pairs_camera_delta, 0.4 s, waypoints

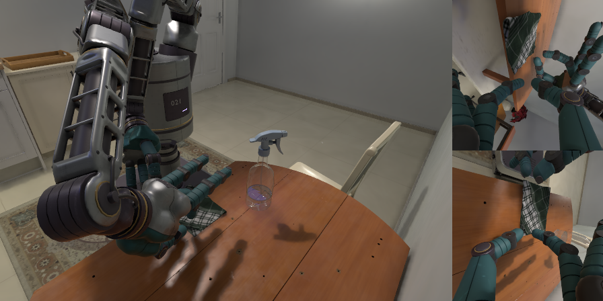R -107 185 661, 25 31 92, 50 -85 16, 20, tips 0 -26 232, 37 165 206, 0 23 234, -37 164 207. L -213 119 756, 38 77 -50, 37 -63 -68, 17, tips 0 24 232, 37 -164 207, 0 -21 234, -37 -161 210. Camera 1354, 2 -85 -53

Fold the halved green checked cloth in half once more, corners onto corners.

R: position x=-13 y=-13 z=-28 rotation rx=-5.1 ry=-2.7 rz=+3.2 grip=+1 thumb thumb_x=+0 thumb_y=-1 thumb_z=+0 index index_x=+0 index_y=+0 index_z=+0 middle middle_x=+0 middle_y=+1 middle_z=+0 ring ring_x=+0 ring_y=+0 ring_z=+0 | L: position x=-26 y=-21 z=+6 grip=-1 thumb thumb_x=+0 thumb_y=+0 thumb_z=+0 index index_x=+0 index_y=+0 index_z=+0 middle middle_x=+0 middle_y=+0 middle_z=+0 ring ring_x=+0 ring_y=-4 ring_z=-4
